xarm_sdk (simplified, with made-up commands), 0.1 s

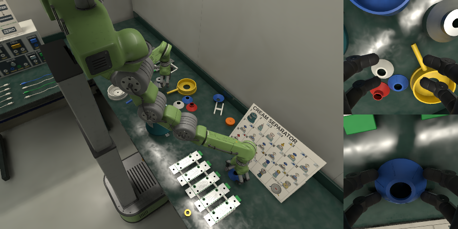R 416 -521 785, 0 0 -100, 16 99 0, 58, tips 19 -37 137, 18 37 136, -18 36 136, -18 -37 136. L 423 175 930, 0 0 -100, 64 77 0, 57, tips 18 36 137, 18 -37 137, -18 -37 137, -18 37 137. Base. Camera -136 -773 1919, 34 54 -77, 83 -55 -2
right.set_servo_cartesian([415.7, -521.0, 785.1, 179.9, -0.1, 170.6])
right.set_gripper_position(388)
right.move_thumb(18.5, -36.6, 136.8)
right.move_index(18.4, 37.0, 136.4)
right.move_middle(-18.4, 36.4, 136.4)
right.move_ring(-18.4, -36.9, 136.4)
left.set_servo_cartesian([423.1, 175.4, 930.1, -179.9, -0.3, 140.5])
left.set_gripper_position(386)
left.move_thumb(18.4, 36.5, 136.9)
left.move_index(18.4, -36.7, 136.8)
left.move_middle(-18.4, -36.6, 136.8)
left.move_ring(-18.4, 36.7, 136.7)
base.move(0.0, 0.0, 0.0)

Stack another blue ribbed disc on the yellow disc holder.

right.set_servo_cartesian([415.9, -521.1, 786.0, 180.0, 0.0, 170.6])
right.set_gripper_position(279)
right.move_thumb(18.5, -30.5, 134.8)
right.move_index(18.4, 26.8, 134.5)
right.move_middle(-18.4, 27.1, 135.0)
right.move_ring(-18.4, -26.8, 134.5)
left.set_servo_cartesian([423.4, 175.3, 930.1, -179.9, -0.3, 140.5])
left.move_thumb(18.4, 36.6, 136.5)
left.move_index(18.4, -37.0, 136.6)
left.move_middle(-18.4, -36.9, 136.3)
left.move_ring(-18.4, 37.0, 136.5)
base.move(-0.1, 0.2, 0.0)
